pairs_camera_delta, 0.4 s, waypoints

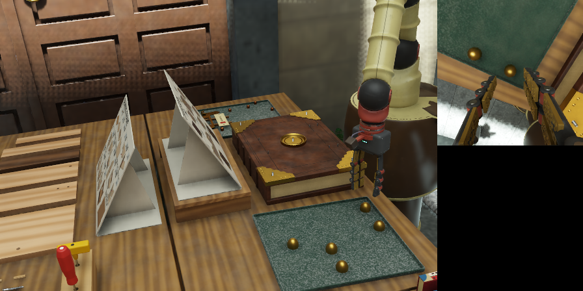R 423 113 1380, 7 88 46, -61 -33 72, 50. Base. Camera 1720, -7 -88 -46

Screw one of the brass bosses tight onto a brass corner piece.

position x=+3 y=+22 z=+10 rotation rx=+0.0 ry=+0.2 rz=+0.0 | base forward=+0 left=+0 turn_left=+0.0
